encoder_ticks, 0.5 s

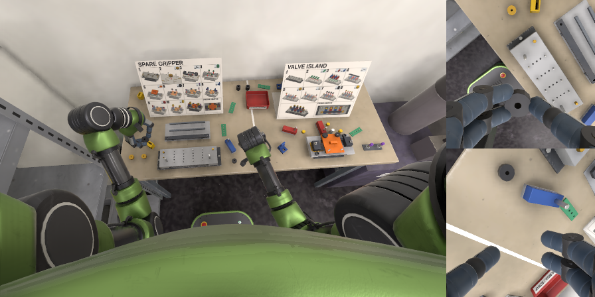R joints -19 -11 110 -21 -107 -27, 434 -146 142, 46 10 -88, 59 70 39, 39, tips 0 -28 146, 12 28 147, -12 27 147. L joints 16 -2 133 34 -104 139, 428 259 322, 0 0 -100, 75 -66 0, 14, tips 0 16 145, 12 -15 147, -12 -15 146. Torso joints 844. Base. Head -4 67. Camera 91 -4 965, 39 -3 -92, -7 -100 0
1830,1921,3302,1810,830,1744,39,0,-28,146,12,28,147,-12,27,147,2232,2021,3566,2435,864,3630,14,0,16,145,12,-15,147,-12,-15,146,844,0,0,2048,2001,2807

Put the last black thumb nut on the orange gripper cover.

1702,2033,3116,1641,839,1338,39,0,-29,146,12,27,147,-12,27,147,2232,2021,3566,2436,864,3630,0,0,5,141,12,-4,143,-12,-7,143,844,0,0,2048,2001,2807
